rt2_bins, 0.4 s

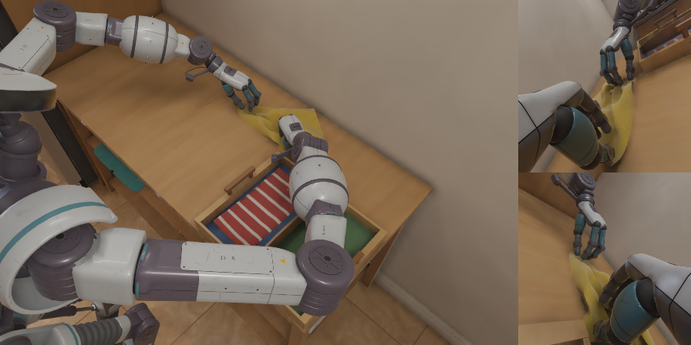R 813 -95 30, 20 28 -94, 54 77 35, 31, tips 22 32 153, 29 83 154, 6 84 155. L 834 123 28, 12 -30 -95, -36 88 -32, 19, tips 21 -38 154, 30 -78 155, 6 -78 154. Base. Camera 104 -692 1114, 41 42 -81, 71 -71 -1

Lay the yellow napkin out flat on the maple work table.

0 129 140 128 127 129 128 185 128 128 128 128 128 128 128 128 128 127 139 128 125 126 128 201 128 128 128 128 128 128 128 128 128 128 128 128
